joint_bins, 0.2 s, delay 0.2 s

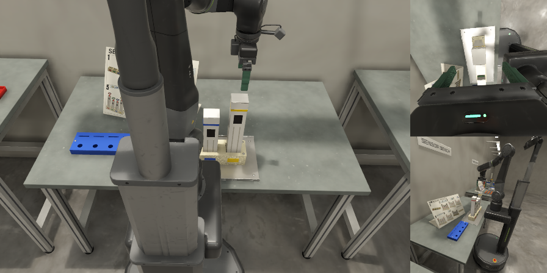R joints 24 6 104 0 70 -114, 324 -191 399, 0 0 -100, -100 0 0, 110. Torso joints 499. Base. Camera -457 -77 926, 70 0 -72, 2 -100 2

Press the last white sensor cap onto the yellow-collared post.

done
